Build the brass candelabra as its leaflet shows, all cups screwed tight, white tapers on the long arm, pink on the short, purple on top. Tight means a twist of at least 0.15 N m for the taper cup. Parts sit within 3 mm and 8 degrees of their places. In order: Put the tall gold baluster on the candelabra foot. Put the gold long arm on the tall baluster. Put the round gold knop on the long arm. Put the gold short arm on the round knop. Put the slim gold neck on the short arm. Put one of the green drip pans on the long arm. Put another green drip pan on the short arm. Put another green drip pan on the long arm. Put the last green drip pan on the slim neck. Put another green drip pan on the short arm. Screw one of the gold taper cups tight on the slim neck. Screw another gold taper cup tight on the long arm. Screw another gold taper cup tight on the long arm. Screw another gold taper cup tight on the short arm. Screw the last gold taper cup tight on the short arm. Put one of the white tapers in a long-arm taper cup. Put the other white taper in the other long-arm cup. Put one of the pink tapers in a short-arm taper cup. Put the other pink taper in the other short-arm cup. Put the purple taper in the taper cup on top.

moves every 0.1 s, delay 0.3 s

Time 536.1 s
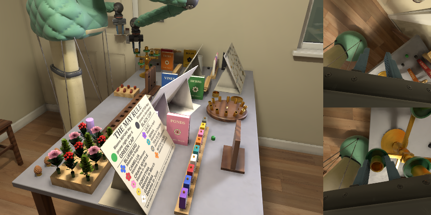C528 R449636751500600500599500485026e543538678 L408616821501600500596499527036e286556854

R501499499500560500500
R501499499500561500500e494529482
R501499499500560500500
R501499499500560500500
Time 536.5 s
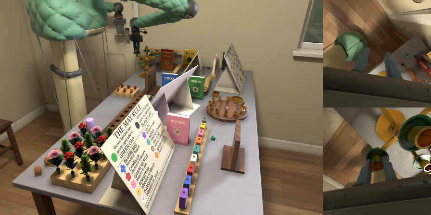C528 R449636751500600500551500414026e541551670 L408616821501600500596499527036e286556854

R501499498500560500500
R501500498500562500500
R501499498500562500500e488528484
R501499498500560500500
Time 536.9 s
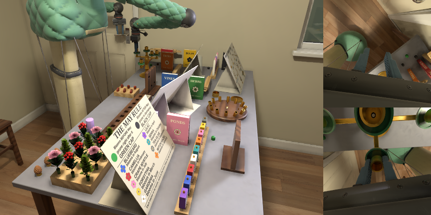C528 R450636751500600500478500402026e538560664 L408616821501600500596499527036e286556854

R501499498500560500500
R501499498500560500500
R501499498500561500500e484529487
R501499498500561500500
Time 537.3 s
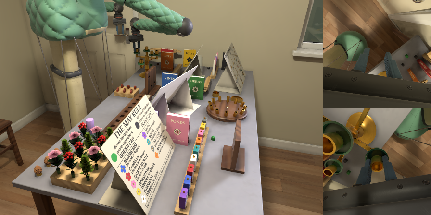C528 R450636751500600500410500455026e533572657 L408616821501600500596499527036e286556854

R501499498500560500500
R500499498500562500500
R500499498500562500500
R500499498500560500500e475529490
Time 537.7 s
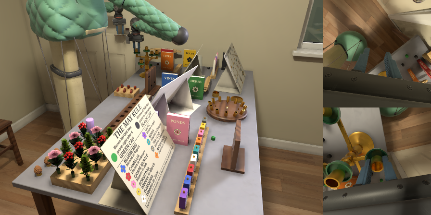C528 R450636751500600500408500539026e526585651 L408616821501600500596499527036e287556854

R500499498500560500500
R500499498500558500500
R500499498500536500500
hold
